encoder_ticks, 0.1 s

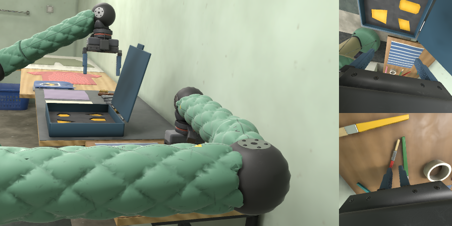R joints 96 23 -90 101 -85 90 -8, 729 81 41, 0 0 -100, -100 6 0, 19. L joints 93 78 -61 109 112 -114 -56, 597 536 252, -2 -21 -98, 100 -9 0, 110. Torso joints 483. Camera 215 -846 476, 43 87 -24, 90 -41 11
3136,2313,1023,3200,1082,3069,1953,19,3107,2935,1349,3287,3325,754,1408,110,483

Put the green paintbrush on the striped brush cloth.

3136,2291,1024,3199,1083,3069,1974,25,3107,2935,1349,3287,3324,755,1408,110,483
